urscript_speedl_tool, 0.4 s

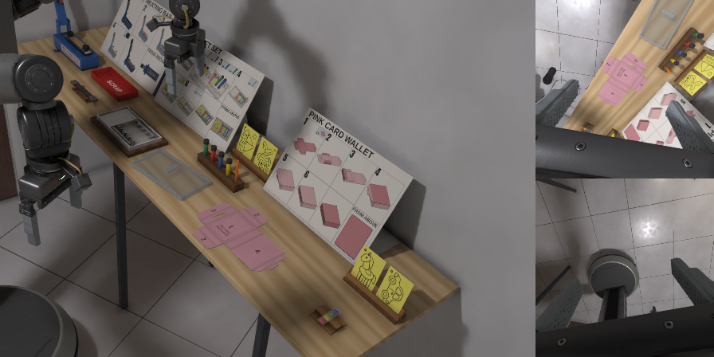R -304 795 876, 0 100 0, -39 0 -92, 110. L -119 765 1406, 6 100 1, 49 -4 87, 110. Base. Camera 1226, 7 60 80, 99 -11 0

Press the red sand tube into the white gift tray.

speedl(in_tool([0.000, 0.000, 0.000, 0.00, 0.00, 0.00]), a=5) # right
rq_move(0) # right
speedl(in_tool([-0.066, 0.087, 0.192, -0.38, -0.27, 0.88]), a=5) # left
rq_move(0) # left
set_base([0.000, 0.000, 0.000])
